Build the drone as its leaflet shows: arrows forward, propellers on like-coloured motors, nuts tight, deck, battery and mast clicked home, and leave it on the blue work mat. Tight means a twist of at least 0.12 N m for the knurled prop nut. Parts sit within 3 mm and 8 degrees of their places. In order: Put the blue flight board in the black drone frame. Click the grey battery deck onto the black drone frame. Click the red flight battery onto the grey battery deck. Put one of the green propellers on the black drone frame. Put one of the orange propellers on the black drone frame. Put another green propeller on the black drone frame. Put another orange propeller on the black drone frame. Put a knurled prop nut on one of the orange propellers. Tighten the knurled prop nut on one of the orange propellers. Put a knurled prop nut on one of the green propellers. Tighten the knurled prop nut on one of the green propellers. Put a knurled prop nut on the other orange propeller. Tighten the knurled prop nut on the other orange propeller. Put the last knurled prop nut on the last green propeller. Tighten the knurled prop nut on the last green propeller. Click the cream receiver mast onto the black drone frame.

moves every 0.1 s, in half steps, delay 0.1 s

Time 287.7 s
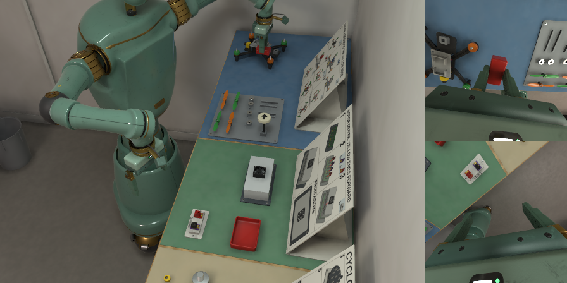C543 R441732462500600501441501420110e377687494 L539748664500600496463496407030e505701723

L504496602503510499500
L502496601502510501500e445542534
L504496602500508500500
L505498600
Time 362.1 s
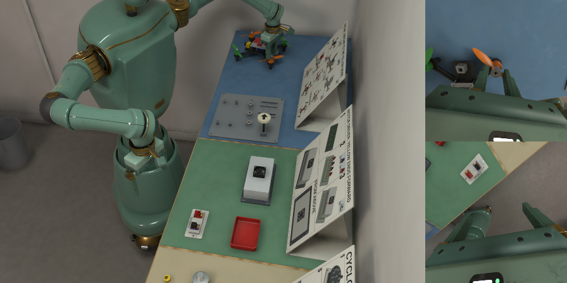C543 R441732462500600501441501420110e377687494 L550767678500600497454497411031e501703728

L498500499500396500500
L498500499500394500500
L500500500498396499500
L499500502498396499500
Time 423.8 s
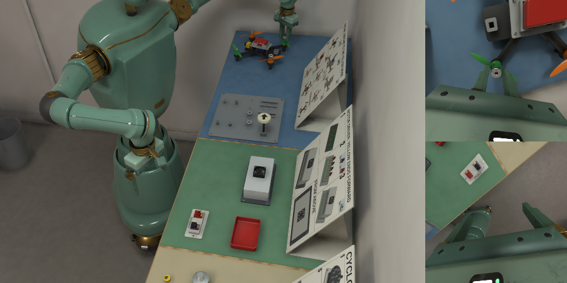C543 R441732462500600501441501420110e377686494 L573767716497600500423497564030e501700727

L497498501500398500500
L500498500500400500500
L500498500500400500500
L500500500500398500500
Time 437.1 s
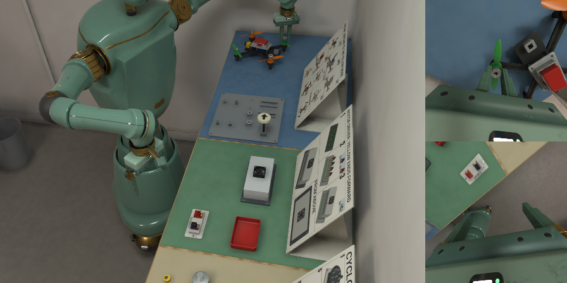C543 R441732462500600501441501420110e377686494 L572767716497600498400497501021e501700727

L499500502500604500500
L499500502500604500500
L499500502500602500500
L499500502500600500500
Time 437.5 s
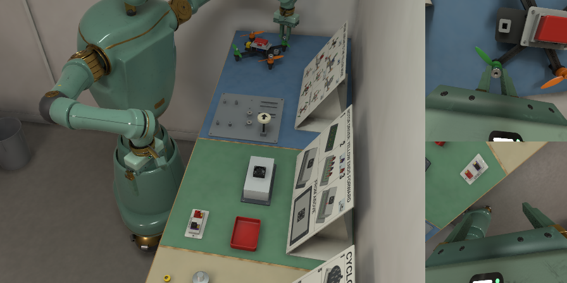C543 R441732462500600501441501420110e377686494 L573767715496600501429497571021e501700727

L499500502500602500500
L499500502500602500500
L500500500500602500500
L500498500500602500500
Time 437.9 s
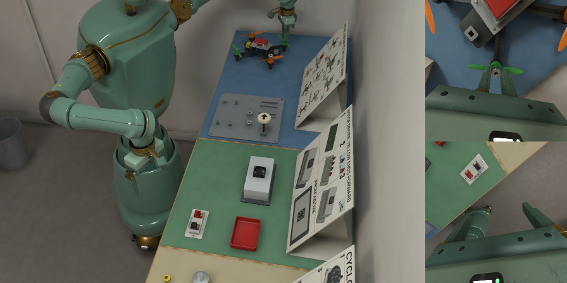C543 R441732462500600501441501420110e377686494 L574767714498600503488497599021e501700727

L500498500500596500500
L500498500500558500500
L500498500498520499500
hold
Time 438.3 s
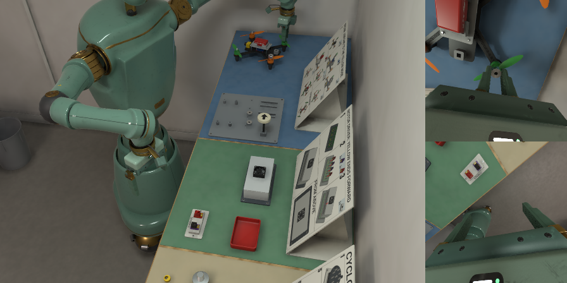C543 R441732462500600501441501419110e377686494 L573767713499600503542497591021e501700727

hold
L500498500500500500500
hold
L500498500500500500515
L500498500500500500509
hold
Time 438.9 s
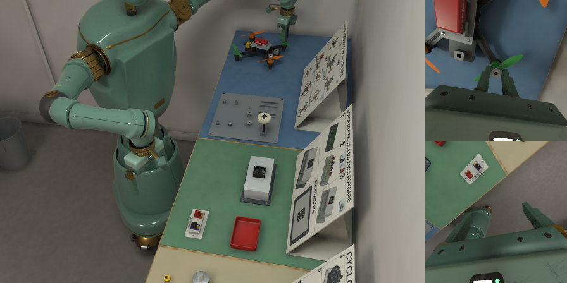C543 R441732462500600501441501420110e377686494 L574767713499600503542497591030e501700727

hold
L500500500500492500500
L500500500500476500500
L500500500500452500500
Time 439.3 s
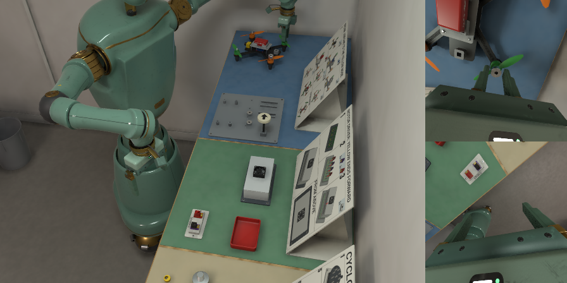C543 R441732462500600501441501420110e377686494 L574767713499600503535497594030e501700727

L500500500500424500500
L500500500500404500500
L500500500500398500500
L499498502500398500500
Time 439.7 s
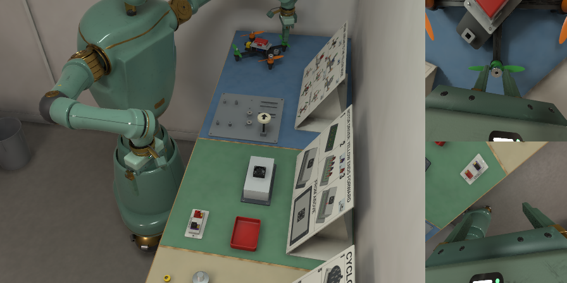C543 R441732462500600501441501420110e377686494 L574767714497600502479497598030e502700727

L499498502500400500500
Re498500499 L499500502500400500500e499506502
L500498500500398500500
L498498499500398500500
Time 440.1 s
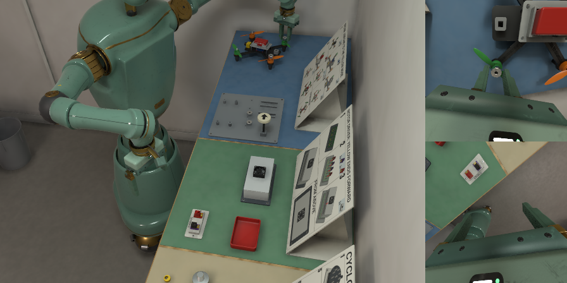C543 R441732462500600501441501420110e377686494 L573767716497600499412498548030e501701727

L497500501502398501500
L499500502500398500500
L500500500500400500500
L500498500500398500500
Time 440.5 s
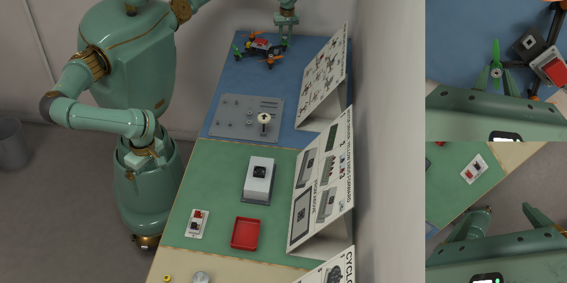C543 R441732462500600501441501420110e377686494 L572767717498600498401498484030e501700727

L499498502500398500500
L499498502500400500500
L500498500500398500500
L500500500500396500500
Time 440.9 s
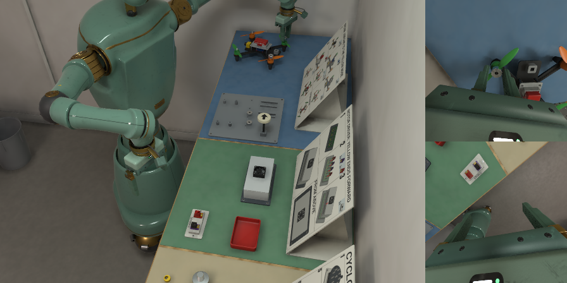C543 R441732462500600501441501420110e377686494 L570767716500600497448498414030e501700727

L500500500500398500500
L498500499500400500500
L497500501498400499500
L499498502498398499500
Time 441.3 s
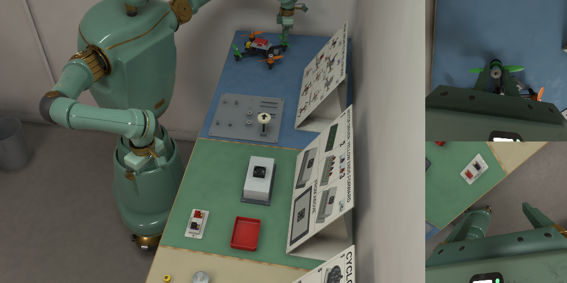C543 R441732462500600501441501420110e377686494 L569767714503600498522497403030e501699727

L500498500500400500500
L500498500500398500500
L500500500500398500500
L500500500500400500500
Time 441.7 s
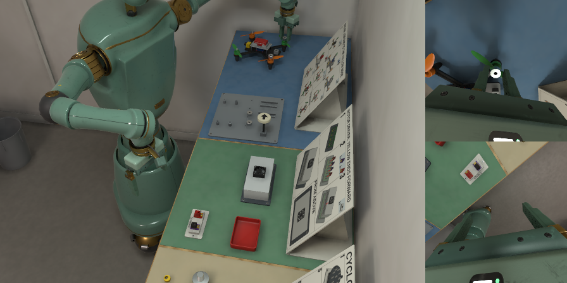C543 R441732462500600501441501420110e377686494 L570767713503600500578497437030e502699727

L498498499500398500500e499504502
L497498501500398500500
L500498500498398499500
L500500500500420500500
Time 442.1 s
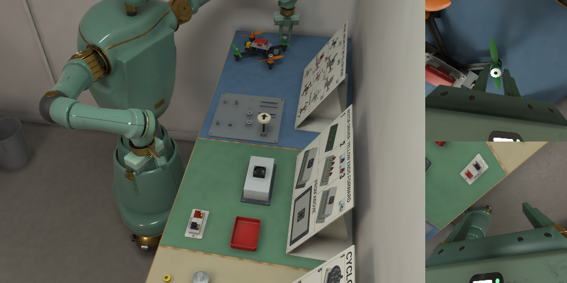C543 R441732462500600501441501420110e377686494 L572767712502600502598497518030e502700727

L500500500500462500500
hold
L499498502
L499498502500500500495
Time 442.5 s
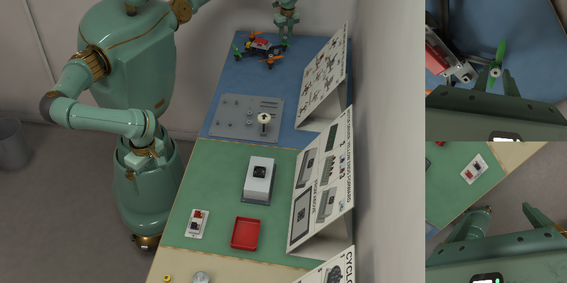C543 R441732462500600501441501420110e377686494 L572767712502600502594497534030e502699727

hold
L500500500500500500495
L500498500500500500495
L500498500500500500495
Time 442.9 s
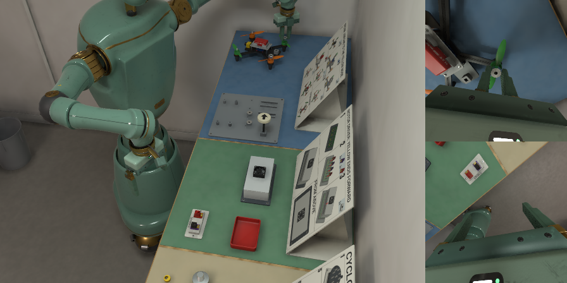C543 R440732462500600501441501420110e377686494 L572767712502600503594498535021e502700727

hold
L500500500501508498495
L500500500501524498500
L500500500500550500500
L500500500500580500504
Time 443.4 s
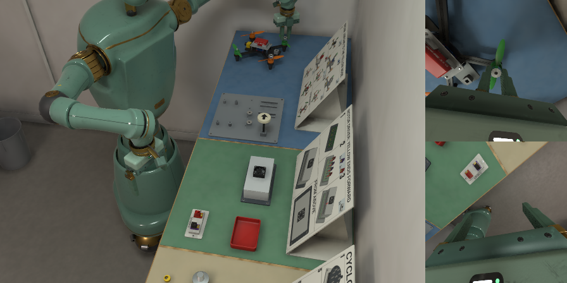C543 R440732462500600501441501420110e377686494 L572767712502600503597497522021e502699727

L500500500500598500500
L500500500499602502500
L500500500500606500500
L500500500500604500500
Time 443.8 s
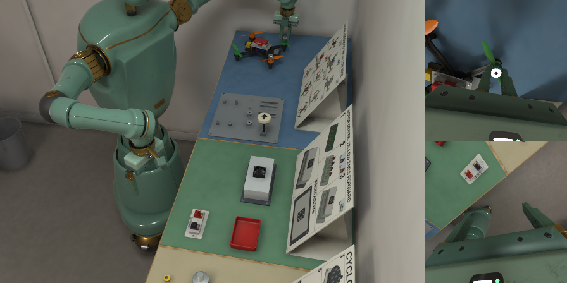C543 R441732462500600501441501420110e377686494 L570767712503600500588497452021e502700727

L500500500500606500500
L500500500500606500500
L499500502500606500500
L499500502500606500500
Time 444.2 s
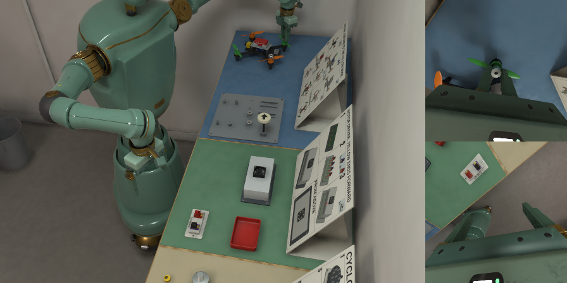C543 R440732462500600501441501420110e377686494 L569767714503600498528497404021e501700727

L499500502500606500500
L500500500500604500500
L500500500500604500500
L500500500500604500500
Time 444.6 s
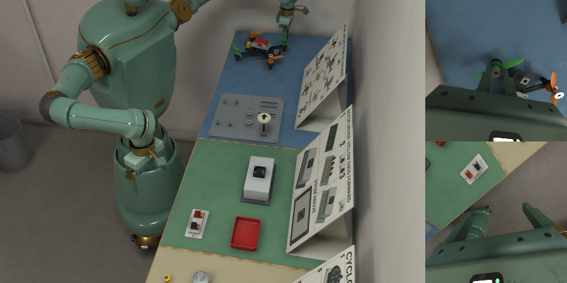C543 R440732462500600501441501420110e377686494 L570767715500600497451497413021e501700727

L500498500500582500500
L500498500500540500500
hold
hold
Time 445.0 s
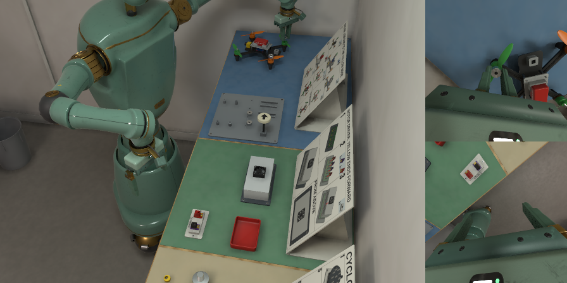C543 R441732462500600501441501420110e377686494 L571767716499600497417497444021e501700727

L500498500500522500500
L500498500500546500500
L499498502500554500500
L499498502500552500500
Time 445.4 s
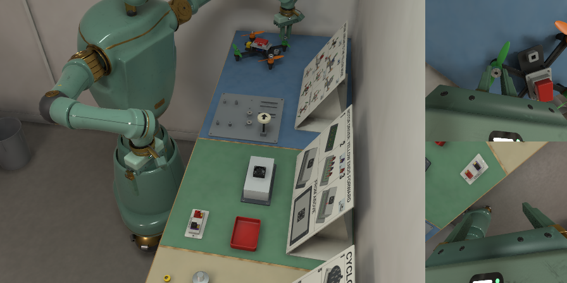C543 R441732462500600501441501420110e377686494 L571767716498600497407497464021e502700727

L499498502500532500500
hold
hold
L500498500500524500500
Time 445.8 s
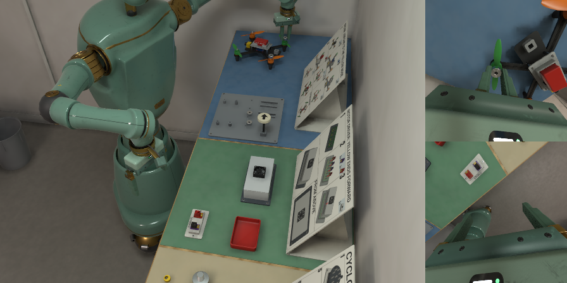C543 R441732462500600501441501420110e377686494 L572767716497600497402497483021e502700727

L500498500500546500500
L500498500500554500500
L499498502500552500500
L497498501501532498500
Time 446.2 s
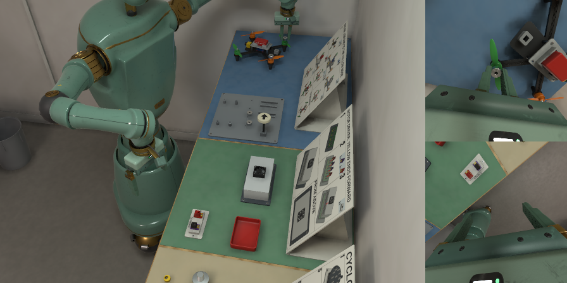C543 R441732462500600501441501420110e377686494 L572767716497600498401497510021e502700727

L497498501501510498500
L497498501500502500500
hold
L499498502500504500500
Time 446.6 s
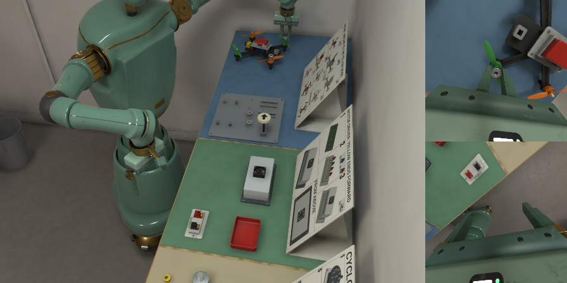C543 R441732462500600501441501420110e377686494 L573767716497600499403497524021e501700727

L499498502500524500500
L497498501500544500500
L498498499500554500500
L498498499500552500500
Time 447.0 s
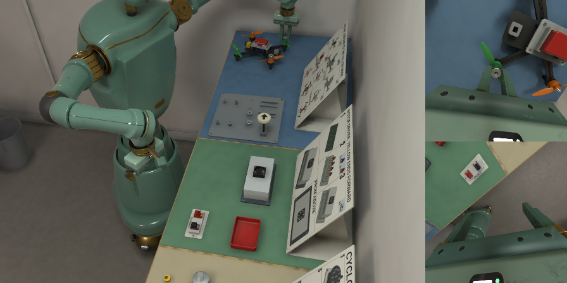C543 R441732462500600501441501420110e377686494 L573767716497600500410497544021e501700727

L499498502500534500500
L499498502500512500504
hold
hold
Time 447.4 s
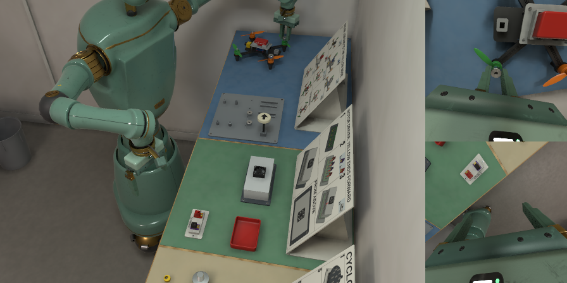C543 R441732462500600501441501420110e377686494 L573767716497600500421497561022e501700727

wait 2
L500500500500500500492
L500500500500502500500
L500498500500508500500
L500498500500514500500
L500498500500512500500
hold
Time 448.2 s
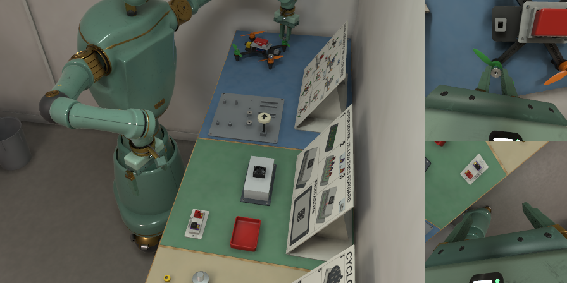C543 R441732462500600501441501419110e377686494 L573767716497600501425497566022e502700727

hold
hold
hold
L498500499500500500514
L498500499500500500509
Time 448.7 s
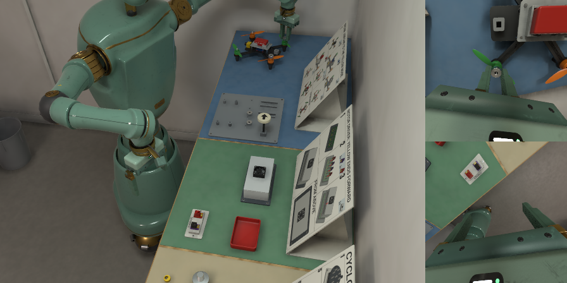C543 R441732462500600501441501420110e377686494 L574767716497600501426497567023e502700727

hold
L499498502
hold
hold
hold
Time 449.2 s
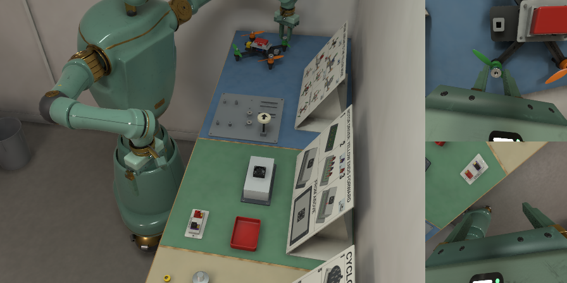C543 R441732462500600501441501420110e377686494 L573767716496600501426497567031e502700727

L500500500500472500495
L500500500500448500469
L500500500500460500500
hold
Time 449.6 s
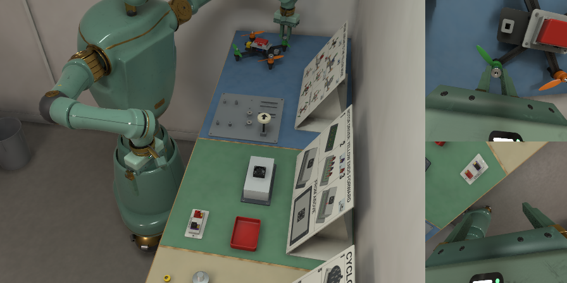C543 R441732462500600501441501420110e377686494 L573767716496600500412497547021e502700727

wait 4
L498500499
hold
hold
L498500499500502500500
L498500499500506500500
L498500499500508500500
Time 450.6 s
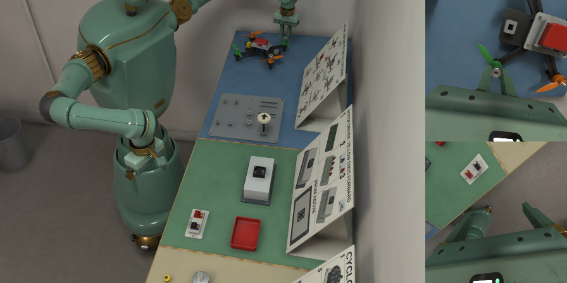C543 R441732462500600501441501420110e377686494 L573767716496600500412497546021e502700727

L498500499500508500500
hold
hold
L498500499500506500500
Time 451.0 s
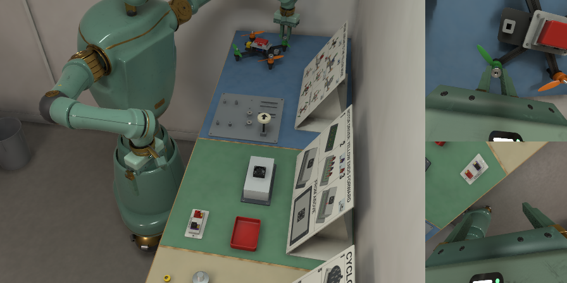C543 R441732462500600501441501420110e377686494 L573767716497600500413497550021e502700727

L498500499500508500500
L498500499500506500500
hold
hold
